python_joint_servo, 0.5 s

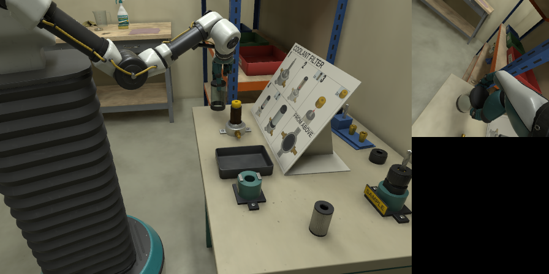R joints 39 -7 76 27 -96 -56, 570 -80 128, 0 0 -100, 39 92 0, 51, tips 15 12 124, 24 78 125, 7 79 125, -10 43 56, -22 41 51. Torso joints 461. Base. Camera 109 -951 491, 36 78 -52, 90 -43 -2
arm.servo_j([0.672, -0.118, 1.333, 0.480, -1.680, -0.977])
arm.gripper.move(0.051)
arm.move_thumb(0.015, 0.012, 0.124)
arm.move_index(0.024, 0.078, 0.125)
arm.move_middle(0.007, 0.079, 0.125)
arm.move_ring(-0.010, 0.043, 0.056)
arm.move_little(-0.022, 0.041, 0.051)
torso.move(0.461)
base.move(0.000, 0.000, 0.000)

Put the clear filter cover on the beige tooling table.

arm.servo_j([0.661, -0.119, 1.300, 0.477, -1.642, -0.998])
arm.gripper.move(0.035)
arm.move_thumb(0.016, 0.036, 0.120)
arm.move_index(0.023, 0.067, 0.123)
arm.move_middle(0.006, 0.067, 0.122)
arm.move_little(-0.021, 0.041, 0.051)
